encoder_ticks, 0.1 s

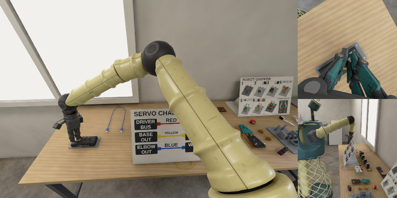R joints 113 -12 59 85 132 51 127, 597 373 908, -15 18 -97, 79 61 -1, 10. Torso joints 630. Base. Head -6 37. Camera 137 -9 1493, 80 -8 -60, -10 -99 0
3335,1914,2722,3013,3554,2631,3497,10,630,0,0,2048,1980,2468

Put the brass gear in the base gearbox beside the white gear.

3331,1913,2719,3012,3552,2628,3497,7,630,0,0,2048,1981,2468
